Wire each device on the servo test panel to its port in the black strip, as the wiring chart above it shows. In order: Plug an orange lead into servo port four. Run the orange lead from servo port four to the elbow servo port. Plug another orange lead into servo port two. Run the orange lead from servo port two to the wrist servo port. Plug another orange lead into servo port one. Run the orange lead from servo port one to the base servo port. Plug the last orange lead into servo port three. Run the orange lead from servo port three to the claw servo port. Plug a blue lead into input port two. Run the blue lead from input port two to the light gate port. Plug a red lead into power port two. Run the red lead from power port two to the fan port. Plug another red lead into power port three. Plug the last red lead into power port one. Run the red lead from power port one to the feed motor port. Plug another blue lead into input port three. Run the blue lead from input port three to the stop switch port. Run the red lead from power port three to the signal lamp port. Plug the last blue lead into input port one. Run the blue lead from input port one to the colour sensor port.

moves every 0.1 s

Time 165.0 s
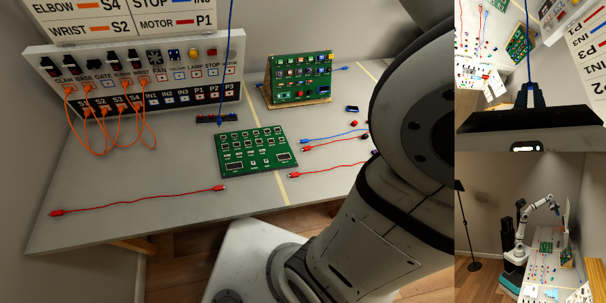C555 R508509366542571557420500560011e533514269 E521556

R442499489502486499500
R443499487502486499500
R443499485502486499500
R443500484502485499500
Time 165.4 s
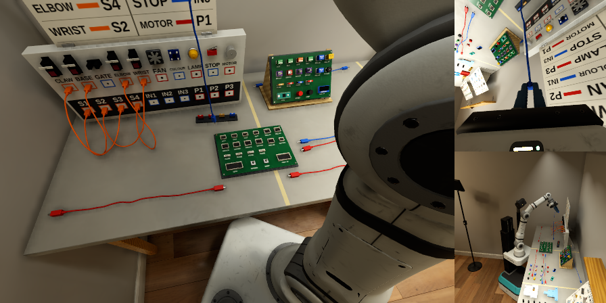C555 R485509361531568566410500543011e527515269 E521556

R443499481502485500500
R444499480502486500500
R444499479502486500500
R444499478503486500500
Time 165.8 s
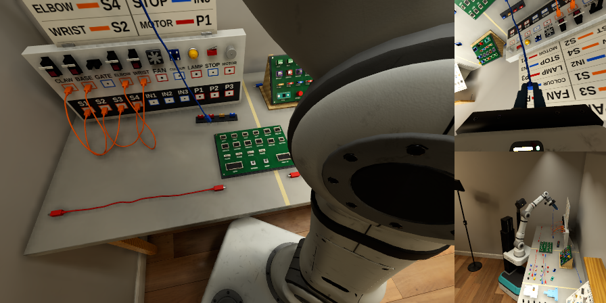C555 R462508353518566573403500524011e520516268 E521556

R445499477503486500500
R445499476502486500500
R445500476502486500500
R445499475502486500500
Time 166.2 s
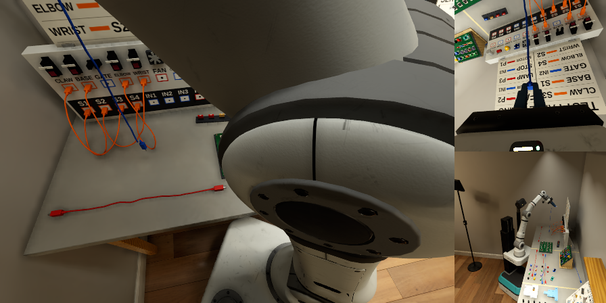C555 R439508343503564577400500504011e511519267 E521556

R445499475503486500500
R445500476503486500500
R447501476503487500500
R451503479502488501500
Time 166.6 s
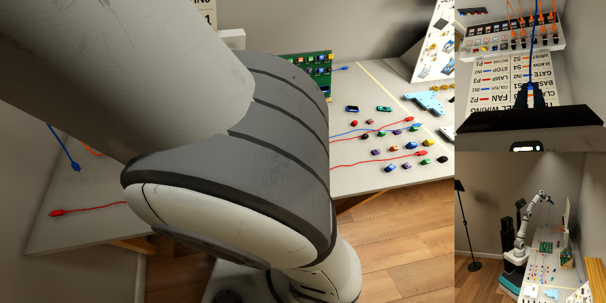C555 R417508332488561579401501485011e497525266 E521556

R456507482502489501500
R464511485501490501500
R469517487501492500500
R471524489501493500500
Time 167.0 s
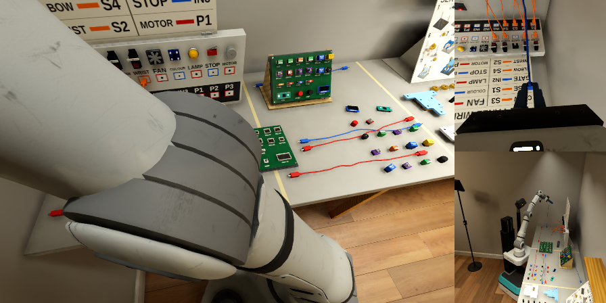C555 R401512326477559577404500472011e490529264 E521556

R474528490501494500500
R492527493500499500500
R513523497498506500500
R531518499496513500500
